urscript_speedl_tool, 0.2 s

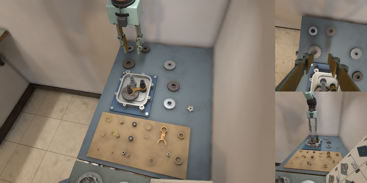R -85 611 632, 1 100 1, 97 -1 -23, 52. Camera 733, -8 84 53, 100 10 0

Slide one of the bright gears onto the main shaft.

speedl(in_tool([0.110, -0.055, 0.034, 0.03, 0.03, -0.66]), a=5)
rq_move(171)
